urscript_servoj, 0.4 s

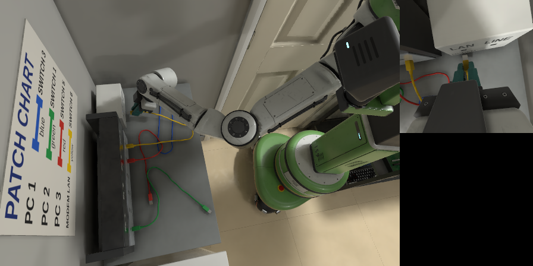R joints -40 63 93 75 -37 -62 -59, 956 -8 57, 51 11 -85, 22 -98 0, 13. Torso joints 540. Base. Camera 779 457 919, -9 -41 -91, -99 -4 12
servoj([-0.6902, 1.0961, 1.6238, 1.3020, -0.6516, -1.0830, -1.0374])
rq_move(221)
set_torso([0.540])
set_base([0.000, 0.000, 0.0000])

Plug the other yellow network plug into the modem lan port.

servoj([-0.6831, 1.0946, 1.6183, 1.2881, -0.6545, -1.0802, -1.0329])
rq_move(255)
set_base([0.000, 0.000, -0.0001])
